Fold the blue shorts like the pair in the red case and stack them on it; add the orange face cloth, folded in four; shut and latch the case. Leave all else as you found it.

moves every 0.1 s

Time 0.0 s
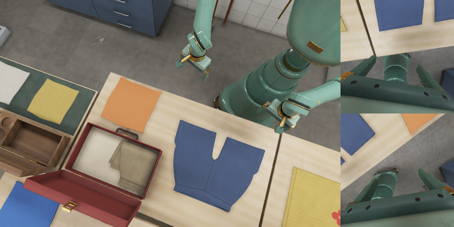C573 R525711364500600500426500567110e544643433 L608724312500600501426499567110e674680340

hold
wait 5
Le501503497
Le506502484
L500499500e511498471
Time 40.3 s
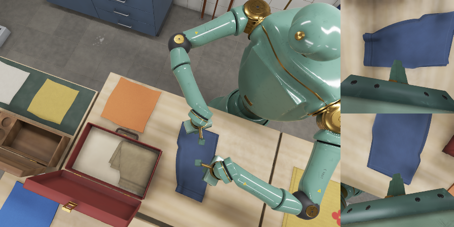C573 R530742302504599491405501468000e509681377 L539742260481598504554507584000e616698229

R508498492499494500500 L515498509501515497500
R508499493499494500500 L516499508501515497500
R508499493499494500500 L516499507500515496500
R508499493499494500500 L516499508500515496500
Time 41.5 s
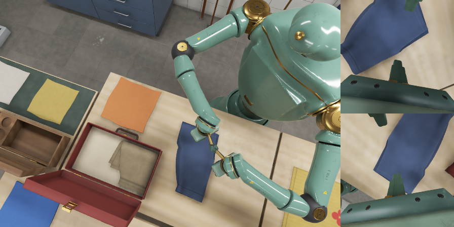C573 R537741295506599489413500451000e512683370 L554742268495599511587498549000e620696227

hold
B501498502
B503491510
B507482520
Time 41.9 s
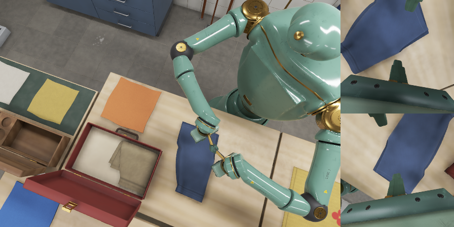C573 R536741295506599489414500449000e511683370 L554742268495599511586498551000e620696228

B511472530
B514464540
B517457549
B521450557
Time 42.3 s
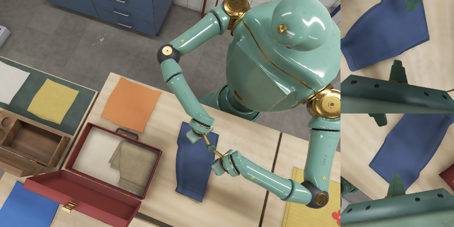C573 R531741294508599490421500438000e497683366 L552742270494599511579498562000e623696238

B523445561
B525440566
B526438569
B526439568
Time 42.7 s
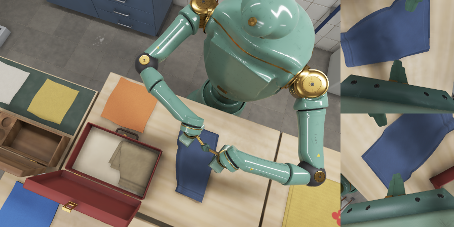C573 R523741293510599491435500424000e477683356 L549742273492599509565498576000e625696256

B526440568
B525442566
B523444562
B521449556
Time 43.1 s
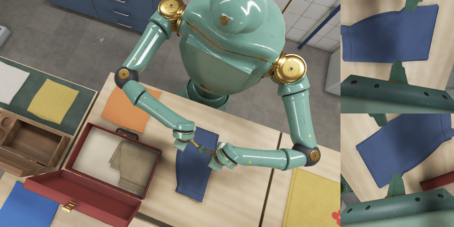C573 R517741289511599494451500413000e458683342 L545742275490599507549498587000e624696273

B518457548
B514465539
B511473530
B507482520
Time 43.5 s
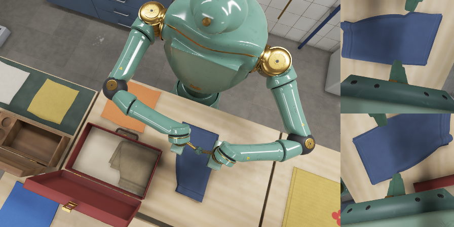C573 R513741286512599495461500408000e448683331 L543742275489599506539498592000e621696283

B503491509
hold
hold
hold
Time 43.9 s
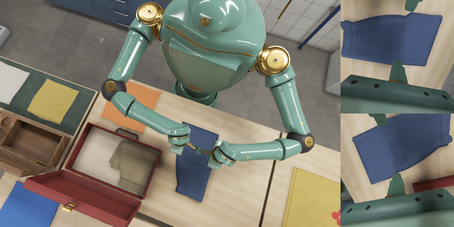C573 R513741286512599495462500407000e447683330 L543742275489599506538498593000e620696285

hold
R501503500500500500540 L501503500500500500540
R502507500500500500540 L503508499500500500540
R503511500500500500540 L504511498500500500540
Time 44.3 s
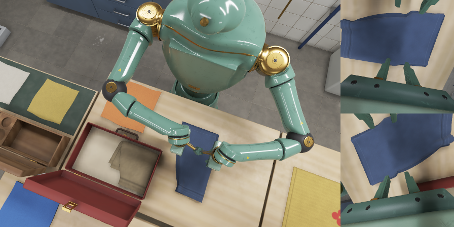C573 R514743286512599495462500408054e447684330 L544744275489599506538498593047e621697285

R502514500500500500520 L503512499500500500523
R502515500 L502512500
R503515501 L502514500
R503515500 L502515499
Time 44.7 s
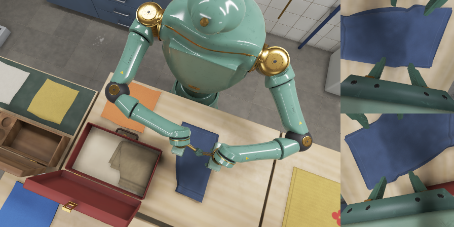C573 R515750286512599495462500407060e449688330 L545751274489599506538498593060e622700287

R503516499 L502515499
R502515499 L502515499
R502515500 L501515499
R501514500 L501514499
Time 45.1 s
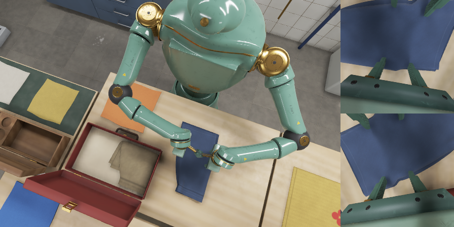C573 R516757285512599495462500408060e451693330 L546757273489599506538498593060e622704289

R501513500 L501513500
R502511500 L500511500
R502509500 L500509501
R501505500 L500505501
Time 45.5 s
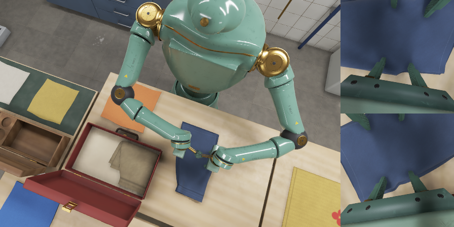C573 R516762285512599495462500407060e452696331 L546762274489599506538498593060e622706290

hold
R500501500
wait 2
R500502499 L500501500
R500502498 L500502500
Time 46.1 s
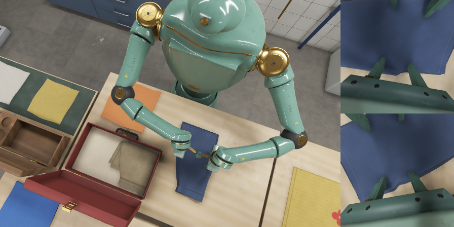C573 R516762285512599495462500407060e453696331 L546762274489599506538498593060e622707290

R500502498 L500502500
hold
hold
R499502499499500500497 L500503500500501500497
R499502499499500500496 L500503500500501500508
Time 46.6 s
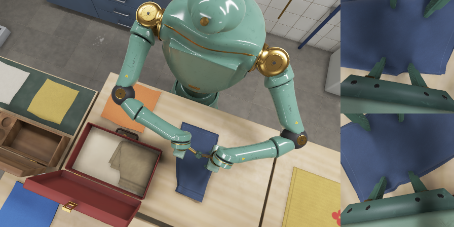C573 R516762285512599495462500407059e453696331 L546762273489599506538499592058e622707290

L500503501501500500497
R499502500500500500497
L500503501500500499497
R499502499499501500497
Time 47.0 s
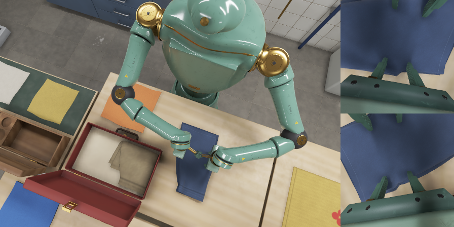C573 R516762285512599496462501407054e453696331 L546762273489599505538499592052e622707290

L501503501501500500497
R499502500500500501497
L501503500501500500497
R500502499500500500497
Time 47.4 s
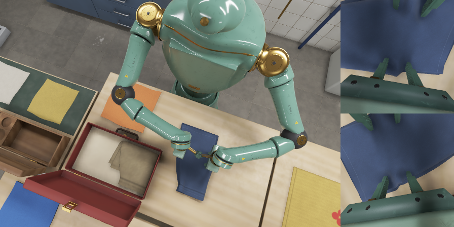C573 R516762285512599495462500408049e453696331 L546762273489599506538499592047e622707290

L500503501500500500497
R499502500499500500497
L501503501501500499497
R499502500500500501497
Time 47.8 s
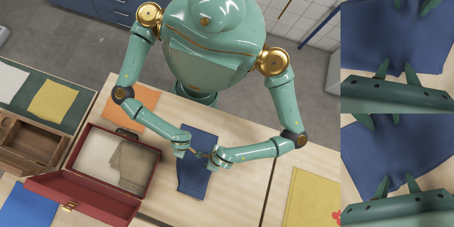C573 R516762285512599495462500408043e453696331 L546762274489599506538499592042e622707290

L500503500500500500497
R499502499500500500497
L501503501501500500497
R499502500499500500497
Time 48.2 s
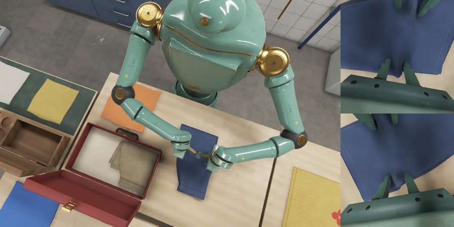C573 R516762285512599495462501408038e453696331 L546762274489599506538499592037e622707290

L501503500500500499497
R499502500500500501497
L500503501501500500497
R499502500500500500497 L501503501501500500500
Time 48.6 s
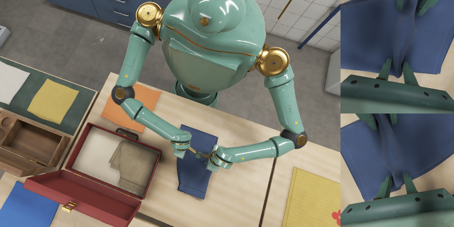C573 R516762285512599495462500407033e453696331 L546762273489599506538499592032e622707290

L501503501500500500497
R499502500500500500497
L500503500501500500497
R500503499500500501497
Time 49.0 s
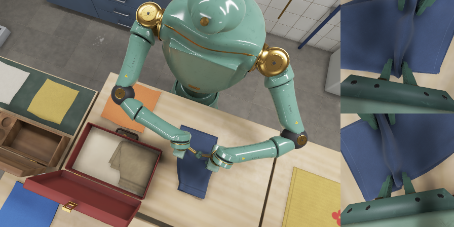C573 R516762285512599495462500407028e453696331 L546762273489599506538499592027e622707290

L500503500501500499497
R499502500500500500497
L501504501500500500497
R499503500500500500497
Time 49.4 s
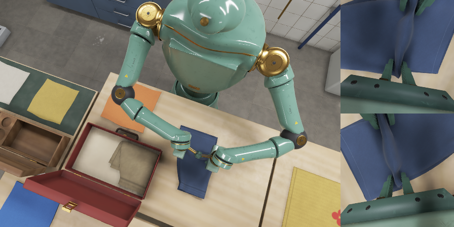C573 R516762285512599495462500407023e453696331 L546762273489599506538499592023e622707290

R499503500500500500494 L501503501500500500494
hold
R499503500500500501494 L500504500501500500494
hold
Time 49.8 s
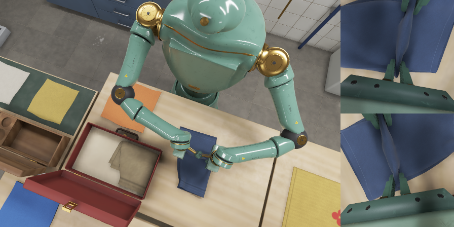C573 R516762285512599495462500407014e453696331 L546762274489599506538499592015e622707290

R500503500500500500495 L501504500500500499495
hold
R499503500500500500497 L501504500500500500496
hold
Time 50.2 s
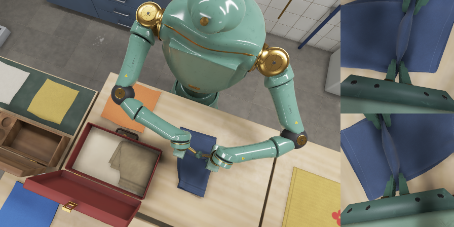C573 R517762285513599495462500407010e453696331 L546762274489599506538499593010e622707290

R499503500500500501497 L501504499501500500497
R499499500 L500500499
R499492500 L500493499
R499485500501501500497 L500485499
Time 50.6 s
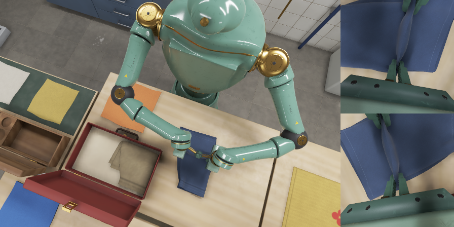C573 R516760285512599495462500407009e452695330 L546761274489599507538498593008e622706290

R499479500 L499479498499501500497
R499477500500500500500 L499478498
R499476499 L499477498
R499475497499500501500 L499476498
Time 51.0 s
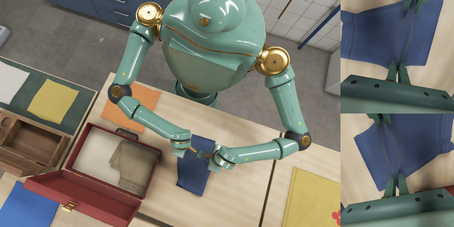C573 R516751284512599495462500408009e451689329 L545752272489599506539499592007e622701287

R498474496497500501500 L499473497498499500500
R498472496496500501500 L498471495496500501500
R498471495495500502500 L497470494495500502500
R498470493495500503500 L497470494495500502500
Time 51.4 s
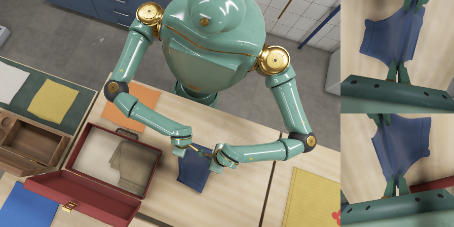C573 R515739282510599489462494408009e450681329 L544739270487599501538504592007e622695285

R497470492495500503500 L498470494495500502500
R496471492495500502500 L498471494494500502500
R497471493495500502500 L497471494494500502500e499490497
R496471493494500503500 L496472493494500503500
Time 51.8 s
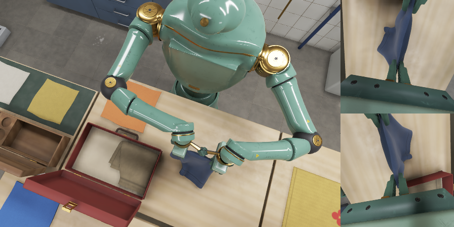C573 R514726278506598482462485409009e449672328 L543726267484598492538513592007e622689283

R494473491493500503500 L495474493493500503500
R493473491492500503500 L494474492492500503500
R492473492492500503500 L492474490492500503500
R491475491492500503500 L491476490493500503500
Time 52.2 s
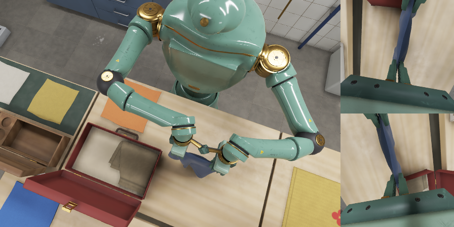C573 R511714275502596471463473411009e448665329 L540715264480596482537525590007e621684282

R491477490492500503500 L491477490493500503500
R491479491493500503500 L491478491493500503500
R490479492494500503500 L491478492493500502500
R491482492494500502500 L492480492494500502500
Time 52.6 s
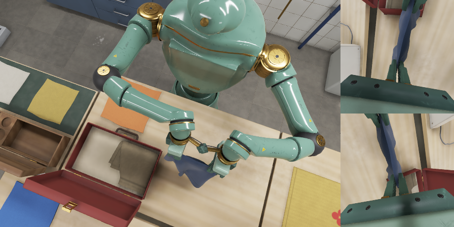C573 R507705270498592461465463414009e447660331 L536705259476593472536535586007e618680280

R492484493495500502500 L493483491495500502500
R495489495497500501500 L495489493496500502500
R498495498498500501500
hold
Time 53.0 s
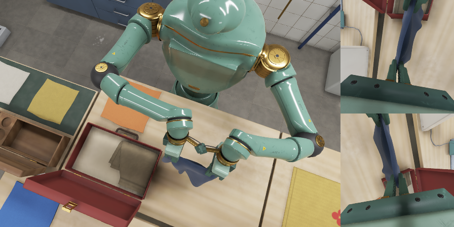C573 R504700268496590456466458416009e446658331 L534701256474591467535541585007e616679280

R500500501 L500499501
hold
hold
hold
